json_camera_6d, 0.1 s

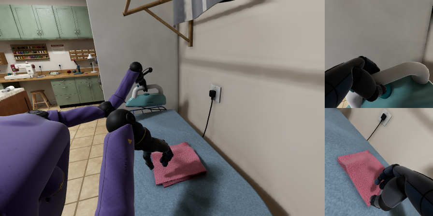R -16 179 498, 4 93 35, 90 -18 40, 26, tips 16 19 105, 26 61 106, 7 61 106. L -115 -128 1062, 36 81 46, 42 30 -86, 7, tips 17 -26 105, 26 -48 106, 7 -48 106. Camera 1295, -4 -93 -36
{"right": {"position": [-0.016, 0.179, 0.498], "rotation": [-0.438, -0.303, 0.846, 0.898, -0.185, 0.399], "gripper": 0.026, "thumb": [0.016, 0.019, 0.105], "index": [0.026, 0.061, 0.106], "middle": [0.007, 0.061, 0.106]}, "left": {"position": [-0.115, -0.128, 1.062], "rotation": [0.834, -0.503, 0.228, 0.417, 0.303, -0.857], "gripper": 0.007, "thumb": [0.017, -0.026, 0.105], "index": [0.026, -0.048, 0.106], "middle": [0.007, -0.048, 0.106]}}

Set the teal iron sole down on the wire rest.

{"right": {"position": [-0.016, 0.179, 0.498], "rotation": [-0.438, -0.303, 0.846, 0.898, -0.185, 0.399], "gripper": 0.026, "thumb": [0.016, 0.019, 0.106], "index": [0.026, 0.061, 0.107], "middle": [0.007, 0.061, 0.107]}, "left": {"position": [-0.118, -0.133, 1.085], "rotation": [0.830, -0.507, 0.234, 0.431, 0.316, -0.845], "gripper": 0.000, "thumb": [0.021, -0.044, 0.099], "index": [0.026, -0.034, 0.099], "middle": [0.007, -0.037, 0.100]}}
